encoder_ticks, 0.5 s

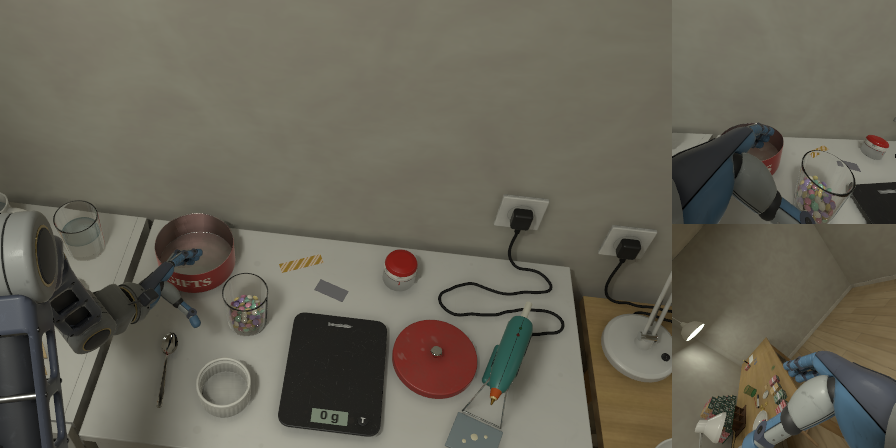R joints 10 -13 19 145 -20 -33 123, 613 0 396, 59 81 -1, 77 -56 -32, 81, tips 13 -10 103, 18 89 104, 3 90 105, -11 90 102. L joints 107 40 3 127 -56 -55 80, 252 632 112, 83 18 -53, 22 -98 0, 81, tips 13 31 89, 17 -110 90, 3 -110 91, -11 -109 89. Torso joints 530. Camera 497 -26 1125, -3 63 -77, 99 11 5
2166,1904,2265,3693,1823,1671,3453,81,13,-10,103,18,89,104,3,90,105,-11,90,102,3261,2499,2085,3493,1413,1421,2963,81,13,31,89,17,-110,90,3,-110,91,-11,-109,89,530

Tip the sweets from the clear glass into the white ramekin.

2166,1904,2265,3693,1823,1671,3453,81,13,-10,103,18,89,104,3,90,105,-11,90,102,3210,2543,2099,3485,1499,1417,2909,81,13,25,94,17,-101,97,3,-102,98,-11,-102,95,530
